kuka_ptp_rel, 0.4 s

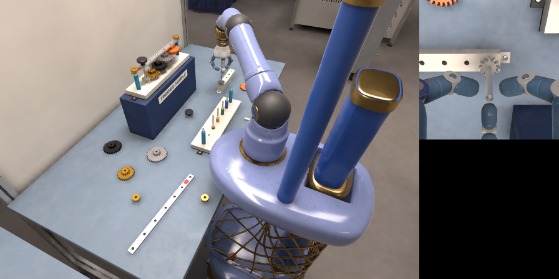R joints 47 65 -13 50 12 67 -120, 444 -498 114, 0 0 -100, 46 89 0, 26, tips 0 -21 132, 18 10 132, -18 11 132. Torso joints 589. Base. Camera -44 604 822, 32 -62 -71, -89 -45 0

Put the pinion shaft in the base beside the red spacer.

PTP_REL {A1 0.36, A2 3.84, A3 0.71, A4 -0.31, A5 0.03, A6 -3.61, A7 -0.03}
GRIP(19.4)
SET_thumb({thumb_x 0.0, thumb_y 1.5, thumb_z -1.0})
SET_index({index_x -2.9, index_y -1.6, index_z -1.3})
SET_middle({middle_x 2.1, middle_y -1.0, middle_z -0.2})
